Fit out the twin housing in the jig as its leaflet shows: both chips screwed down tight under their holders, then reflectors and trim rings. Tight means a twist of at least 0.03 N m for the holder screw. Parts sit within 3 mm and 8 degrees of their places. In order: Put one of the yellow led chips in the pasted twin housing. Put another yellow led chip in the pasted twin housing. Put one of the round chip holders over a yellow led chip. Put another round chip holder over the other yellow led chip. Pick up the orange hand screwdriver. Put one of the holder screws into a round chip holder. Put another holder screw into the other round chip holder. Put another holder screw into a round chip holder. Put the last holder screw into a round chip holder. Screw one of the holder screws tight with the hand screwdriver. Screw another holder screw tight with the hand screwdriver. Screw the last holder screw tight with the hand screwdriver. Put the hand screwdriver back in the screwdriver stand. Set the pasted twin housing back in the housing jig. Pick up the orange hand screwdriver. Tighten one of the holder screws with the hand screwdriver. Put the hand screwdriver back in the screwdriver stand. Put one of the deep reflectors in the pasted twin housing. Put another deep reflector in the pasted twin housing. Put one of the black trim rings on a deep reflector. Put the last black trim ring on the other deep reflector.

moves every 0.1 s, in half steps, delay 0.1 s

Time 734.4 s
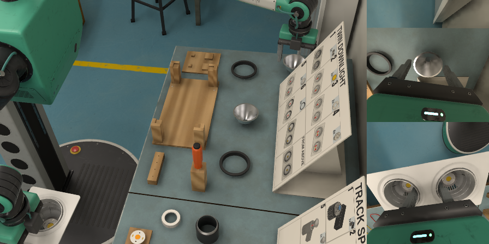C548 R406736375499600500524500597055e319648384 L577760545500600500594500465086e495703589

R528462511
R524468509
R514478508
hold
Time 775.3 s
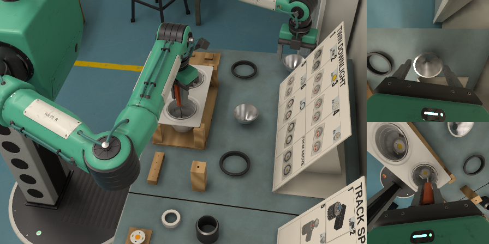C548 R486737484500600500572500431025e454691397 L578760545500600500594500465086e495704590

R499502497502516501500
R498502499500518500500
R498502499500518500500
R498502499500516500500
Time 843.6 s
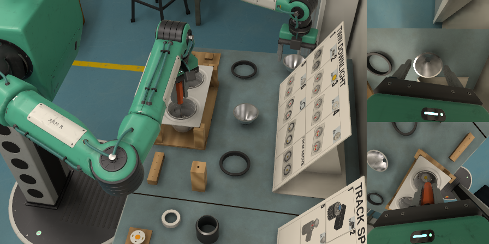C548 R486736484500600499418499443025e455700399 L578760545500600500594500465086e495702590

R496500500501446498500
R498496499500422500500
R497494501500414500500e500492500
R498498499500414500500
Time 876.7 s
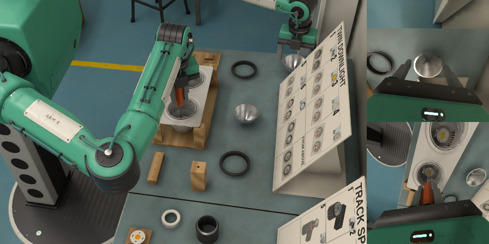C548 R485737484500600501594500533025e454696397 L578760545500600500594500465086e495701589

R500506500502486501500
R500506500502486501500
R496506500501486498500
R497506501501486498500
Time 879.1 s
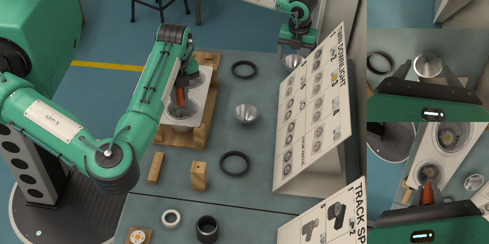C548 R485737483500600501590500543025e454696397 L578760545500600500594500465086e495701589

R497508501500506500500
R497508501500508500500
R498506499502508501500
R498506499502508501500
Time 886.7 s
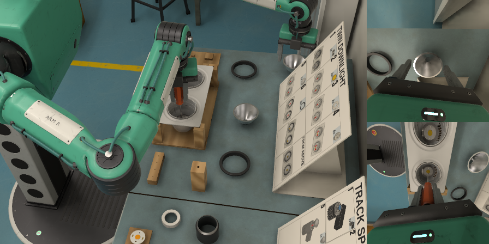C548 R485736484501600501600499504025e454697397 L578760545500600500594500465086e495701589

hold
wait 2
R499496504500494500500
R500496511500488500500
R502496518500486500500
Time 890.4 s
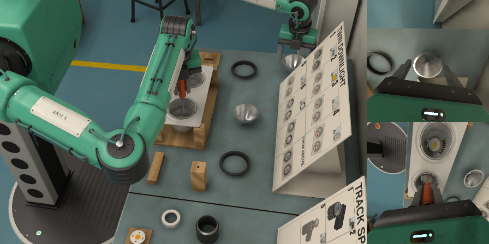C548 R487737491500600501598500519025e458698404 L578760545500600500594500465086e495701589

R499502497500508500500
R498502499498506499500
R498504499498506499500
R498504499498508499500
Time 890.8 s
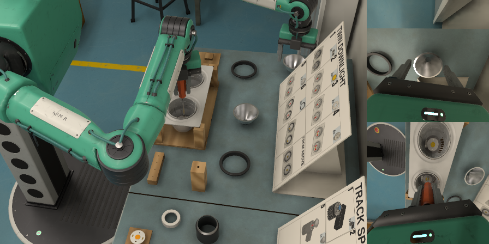C548 R487737491500600502599500514025e458698404 L578760545500600500594500465086e495701589

R498502499498508499500
R498502499498508499500
R499504497500508500500
R499504497500508500500
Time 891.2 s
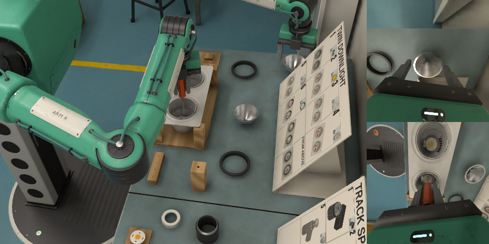C548 R487737491500600501600500509025e458698404 L578760545500600500594500465086e495701589

R499504497500508500500
R498502499498508499500
R498504499498506499500
R498504499498506499500
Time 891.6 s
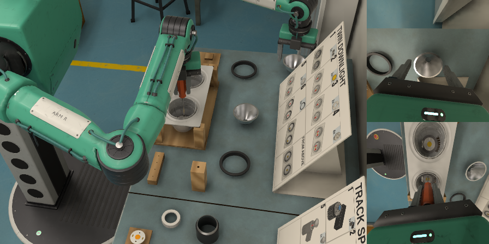C548 R487737491499600502600501503025e458698404 L578760545500600500594500465086e495701589

R498502499498508499500
R497502497501508498500
R497504497501508498500
R498504499498508499500
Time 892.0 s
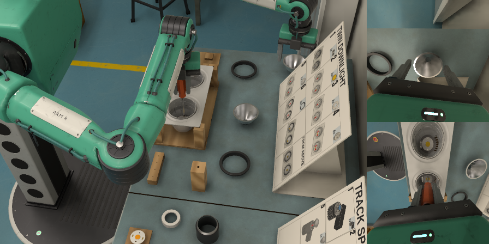C548 R487737491500600501600500498025e458698404 L578760545500600500594500465086e495701589

R500504500497508501500
R496502499498506499500
R499502497500506500500
R499504497500508500500
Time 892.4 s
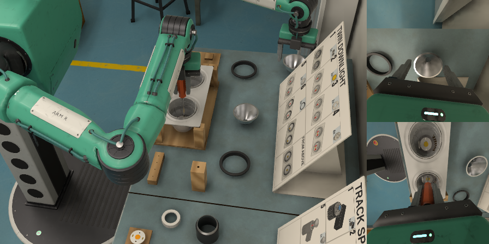C548 R487737491500600501600500493025e458698404 L578760545500600500594500465086e495701589

R497504497500508500500
R498504499498508499500
R496502499498508499500
R496504499498508499500
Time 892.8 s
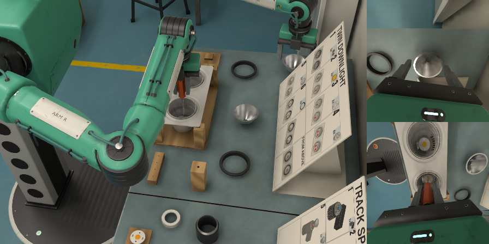C548 R487737491500600502599500488025e458699404 L578760545500600500594500465086e495701589

R497504497500506500500
R499502497499508502500
R498504499497508501500
R496504499498508499500
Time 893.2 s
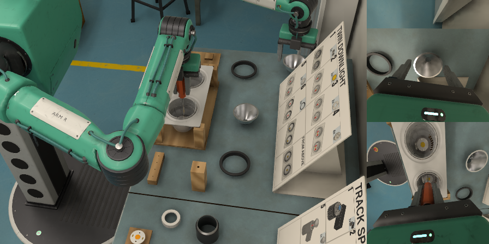C548 R487737491500600502599500483025e458699404 L578760545500600500594500465086e495701589

R498502499498508499500
R497504497500508500500
R497504497500508500500
R496504499498506499500
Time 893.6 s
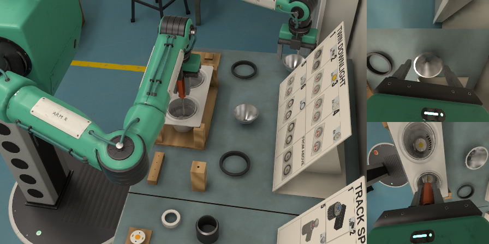C548 R487737491500600501597500477025e458699404 L578760545500600500594500465086e495701589

R498502499497506501500
R498504499497508501500
R499504497499508502500
R497504497500508500500
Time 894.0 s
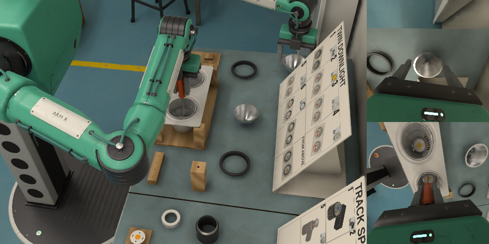C548 R487737491500600501596500473025e458699404 L578760545500600500594500465086e495701589

R499502497500508500500
R498502499498508499500
R496504499498508499500
R498504499498506499500
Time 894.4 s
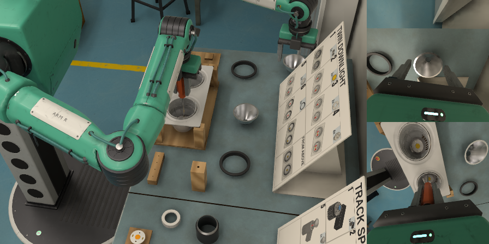C548 R487737491500600502595500467025e458699404 L578760545500600500594500465086e495701589

R499504497500506500500
R501502498499508502500
R499502497500508500500
R498504499498508499500
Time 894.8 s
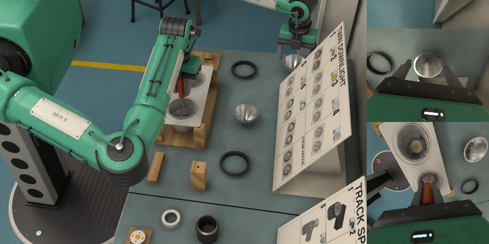C548 R487737491500600502593501463025e458699404 L578760545500600500594500465086e495701589

R498504499498508499500
R498502499498508499500
R499502497500506500500
R499504497500506500500
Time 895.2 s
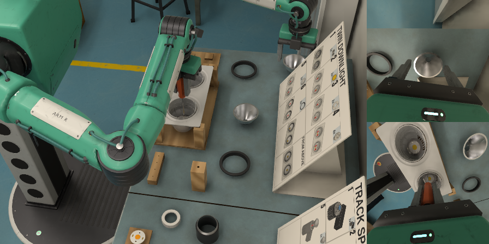C548 R487737491500600501591500458025e458699404 L578760545500600500594500465086e495701589

R497504501498506499500
hold
hold
hold
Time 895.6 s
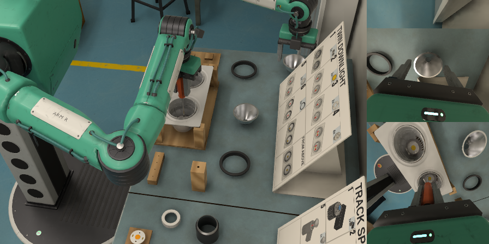C548 R487737491500600500589500455025e458699405 L578760545500600500594500465086e495701589

hold
R496504499501504498500
R496504499501512498500
R498506499500518500500
R502506501499520502500
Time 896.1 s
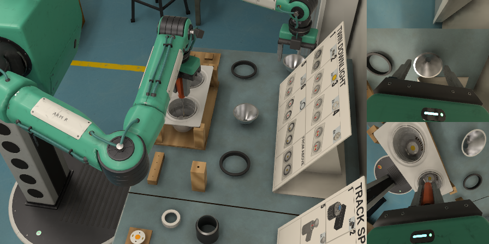C548 R487737491501600501587499451025e458699404 L578760545500600500594500465086e495701589

R498506499500522500500
R498506499501524498500
R498506499501526498500
R500506500500526500500
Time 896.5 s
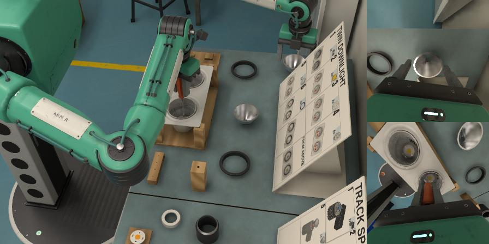C548 R487737491501600501579500438025e458700404 L578760545500600500594500465086e495701589

R500506500500526500500
R500508500500526500500
R500506500500528500500
R498506499501528498500
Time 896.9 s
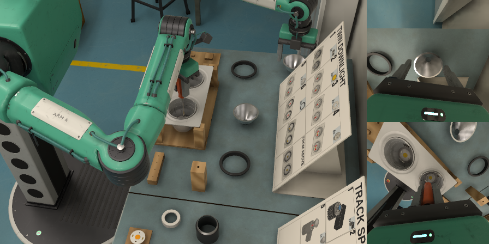C548 R487737491500600500566500425025e458700405 L578760545500600500594500465086e495701589

R499506497501528498500
R499506497501526498500
R501508498500526500500
R501508498500528500500
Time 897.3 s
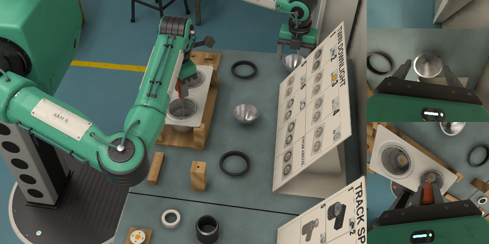C548 R487737491501600501550500414025e458701405 L577760545500600500594500465086e495701589

R500506500498526499500
R498506499499520497500
R498506499499514497500
R499506497501508498500
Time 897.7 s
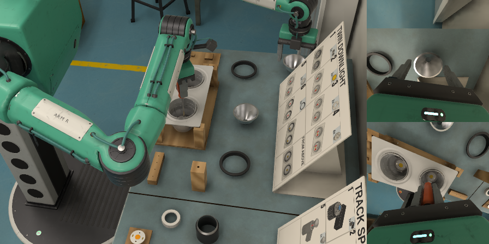C548 R487737491500600500535500406025e458702405 L578760545500600500594500465086e495701589

R501508498500506500500
R501506498500506500500
R498506499499506497500
R498506499499506497500
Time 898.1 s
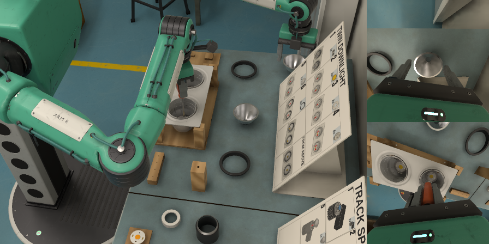C548 R487737491500600501530501405025e458702405 L577760545500600500594500465086e495701589

R499508497501506498500
R501506498500506500500
R501506498500506500500
R500506500498508499500
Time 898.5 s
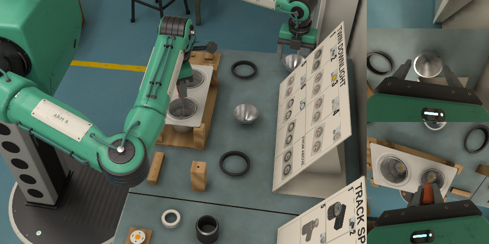C548 R487737491500600501526501403025e458702405 L577760545500600500594500465086e495701589

R498506499499508497500
R498506499499508497500
R499506497501508498500
R501506498500508500500
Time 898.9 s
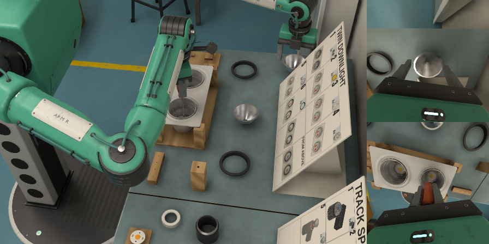C548 R487737491501600500521500402025e458702405 L578760545500600500594500465086e495701589

R501508498500508500500
R498506499499508497500
R498506499499508497500
R499506497501508498500
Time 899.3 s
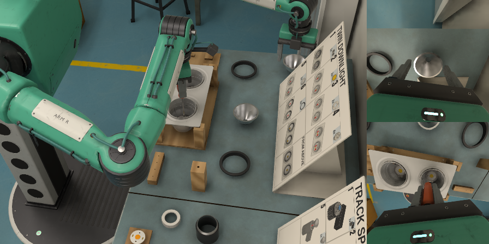C548 R487737491500600500516500401025e458702405 L578760545500600500594500465086e495701589

R501506498500508500500
R501508498500508500500
R496506499499506497500
R498506499499508497500
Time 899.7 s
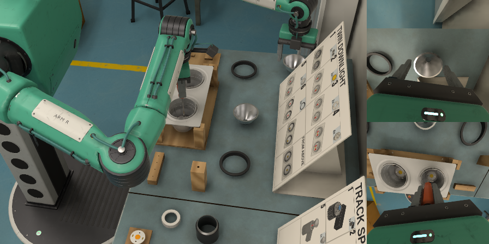C548 R487737491500600500511500401025e458702405 L578760545500600500594500465086e495701589

R500506500498508499500
R499506497500508500500
R497506497501508498500
R497506497501508498500
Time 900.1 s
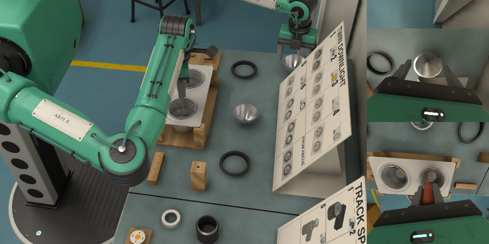C548 R487737491500600500506500400025e458703405 L578760545500600500594500465086e495701589

R498506499498508499500
R498506499498508499500
R499508497500508500500
R499506497500508500500
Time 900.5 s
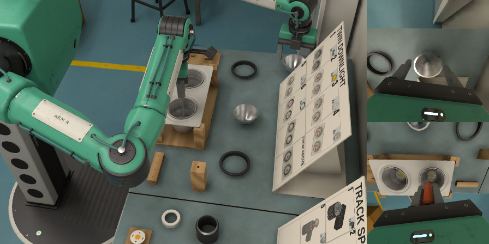C548 R487737491501600500500500400025e458703405 L578760545500600500594500465086e495701589

R499506497500506500500
R498506499498506499500
R498508499498508499500
R498508499498508499500
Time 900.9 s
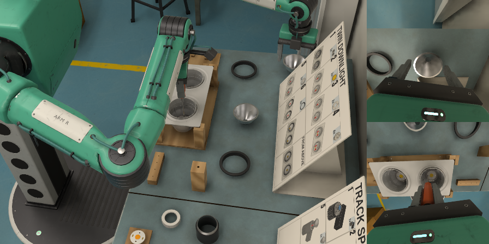C548 R487737491501600501495501400025e458703405 L578760545500600500594500465086e495701589

R499506497500508500500
R499506497500508500500
R499506497500508500500
R499508497500508500500
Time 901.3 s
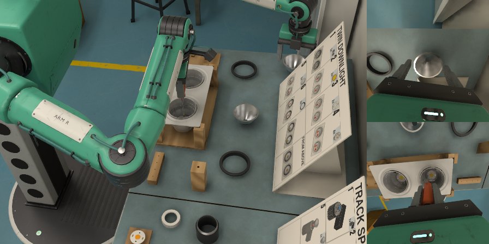C548 R487737491501600500490500401025e458703405 L578760545500600500594500465086e495701589

R499508497500508500500
R498506499498508499500
R498506499498508499500
R499506497500508500500
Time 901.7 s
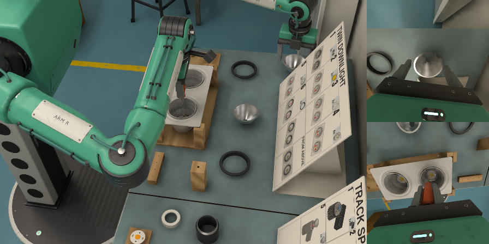C548 R487737491501600500485501401025e458703405 L577760545500600500594500465086e495701589

R499508497500508500500
R499508497500508500500
R498506499498506499500
R498506499498506499500
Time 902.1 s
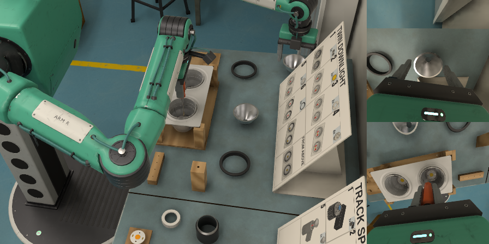C548 R487737491501600500479501402025e458704405 L578760545500600500594500465086e495701589

R499506497500508500500
R499506497500508500500
R499506497500508500500
R498506499498508499500
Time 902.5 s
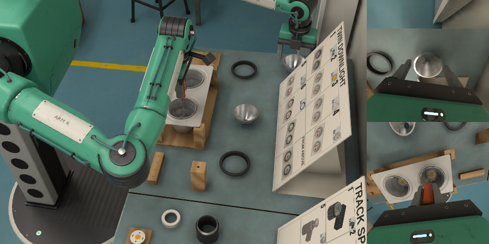C548 R487737491501600500475501403025e458704405 L578760545500600500594500465086e495701589

hold
hold
R499506497500502500500
hold
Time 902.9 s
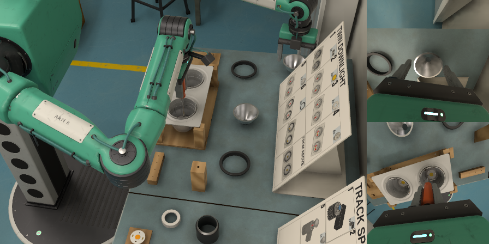C548 R487737491501600500471500404025e458704406 L578760545500600500594500465086e495701589

hold
R498506499498502499500
R498506499498506499500
R499506497500510500500
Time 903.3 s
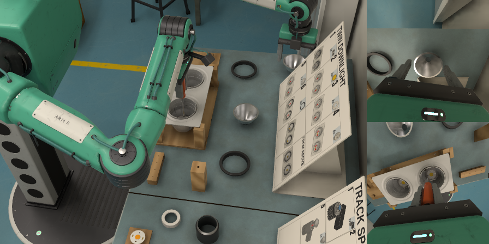C548 R487737491501600500470500405025e458704406 L578760545500600500594500465086e495701589

R499508497500510500500
R499506497500510500500
R498506499498510499500
R499506497500510500500
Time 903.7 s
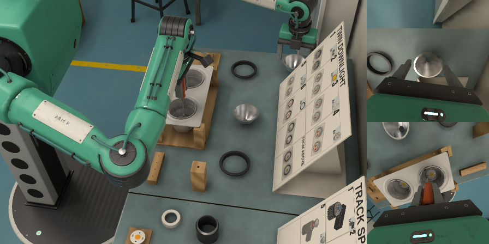C548 R487737491501600500463500407025e458704406 L578760545500600500594500465086e495701589

R499508497500510500500
R499506497500512500500
R498506499498510499500
R498506499498510499500
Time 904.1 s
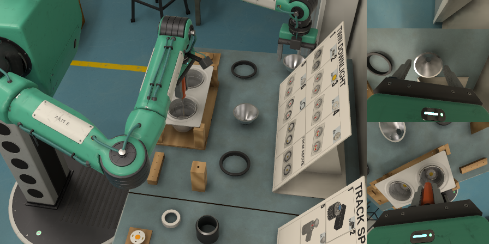C548 R487737491501600500457500410025e458705406 L578760545500600500594500465086e495701589

R498506499498510499500
R499506497500510500500
R499508497500510500500
R499506497500512500500
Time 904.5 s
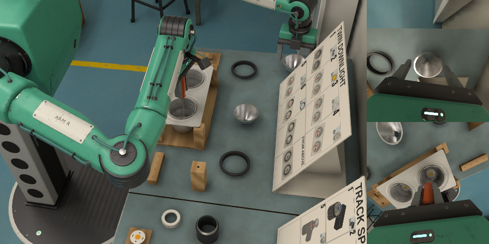C548 R487737491501600500451500413025e458705406 L578760545500600500594500465086e495701589

R498506499498512499500
R498506499498510499500
R499506497500510500500
R499506497500510500500
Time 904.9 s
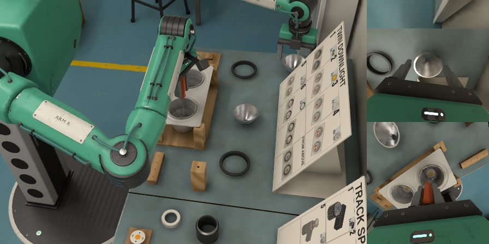C548 R487737491501600500445500417025e458705406 L578760545500600500594500465086e495701589

R499506497500510500500
R498508499498510499500
R498506499498510499500
R498506499498510499500
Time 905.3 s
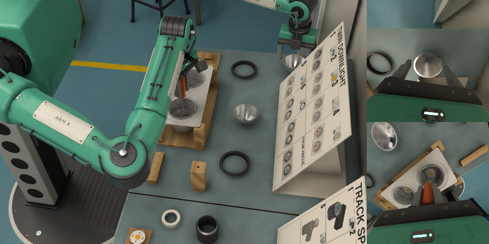C548 R487737491501600500439500421025e458705406 L577760545500600500594500465086e495701589

R499506497500510500500
R499506497500510500500
R499508497500510500500
R498506499498510499500
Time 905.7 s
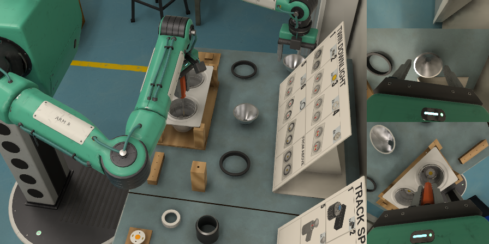C548 R487737491500600500434500425025e458706406 L578760545500600500594500465086e495701589

R498506499498512499500
R498506499498512499500
R499508497500510500500
R497506497501510498500
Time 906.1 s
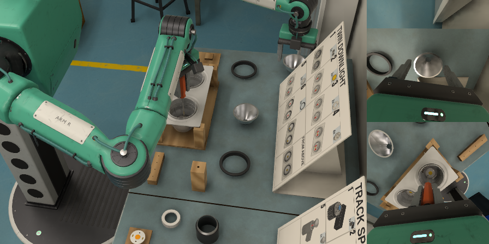C548 R487737491500600499428500430025e458706407 L578760545500600500594500465086e495701589

R497506497501510498500
R498506499498508499500
R500508500497506501500
R498508499498506499500
